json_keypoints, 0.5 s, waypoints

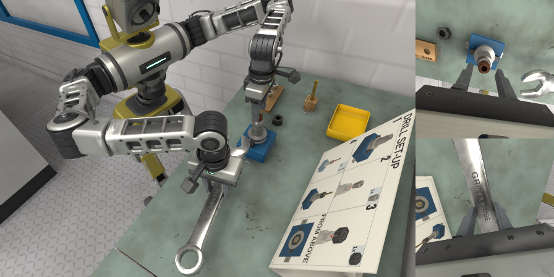R 537 -135 150, 0 -1 -100, -90 -45 0, 37. L 437 130 170, 0 0 -100, 34 -94 0, 46. Base. Camera 807 -340 713, -55 39 -74, 66 74 -9
{"right": {"points": [536.2, -134.7, 270.2, 562.3, -122.6, 150.3, 510.9, -148.2, 150.2]}, "left": {"points": [437.1, 129.5, 289.7, 448.0, 98.7, 169.6, 425.5, 160.5, 169.8]}, "base": [0.0, 0.0, 0.000]}

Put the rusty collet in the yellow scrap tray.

{"right": {"points": [535.7, -134.7, 272.7, 557.3, -124.7, 152.7, 514.8, -145.8, 152.7]}, "left": {"points": [436.0, 129.3, 274.7, 441.9, 112.7, 154.7, 429.6, 146.1, 154.8]}}
